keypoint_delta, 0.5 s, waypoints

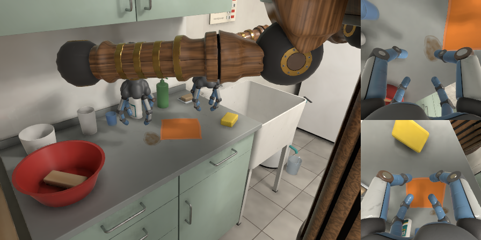R 125 544 1116, 0 100 0, -69 1 -72, 70, tips 0 -45 179, 45 0 179, 0 45 179, -45 0 179. L -186 537 978, 0 100 -1, 71 0 70, 100, tips 0 60 179, 59 0 179, 0 -60 179, -59 0 179. Camera 664, 0 49 87, 100 -1 0

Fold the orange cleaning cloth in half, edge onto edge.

R497561485500500503496499494t500501499i500500500m500500500r500500500 L560560579494500501506501502t500500500i500500500m500500500r499500500
